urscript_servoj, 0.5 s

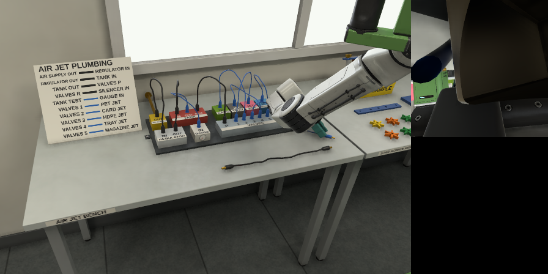R joints 7 37 76 59 -81 -92 -65, 496 -375 21, -73 -4 -68, 6 -100 0, 23. Torso joints 544. Base. Camera 419 825 755, 37 -73 -57, -88 -47 2
servoj([0.1151, 0.6459, 1.3263, 1.0315, -1.4149, -1.6138, -1.1272])
rq_move(192)
set_torso([0.544])
set_base([0.000, 0.000, 0.0000])

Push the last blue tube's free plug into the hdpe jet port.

servoj([0.1130, 0.6224, 1.3355, 1.0708, -1.3979, -1.6075, -1.1562])
set_base([0.000, 0.000, -0.0003])
